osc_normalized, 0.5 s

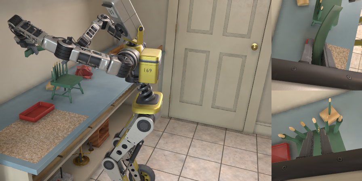R 491 -49 235, 69 -15 -71, -22 -98 0, 16. L 556 185 359, -7 -53 -85, -99 14 0, 18. Base. Camera -262 1565 798, 16 -90 -40, -98 -19 3

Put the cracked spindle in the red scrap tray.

[0.049, -0.008, -0.035, 0.000, 0.000, 0.000, 0.71, 0.003, 0.006, 0.002, 0.000, 0.000, 0.000, 1.00, 0.000, 0.000, 0.000]
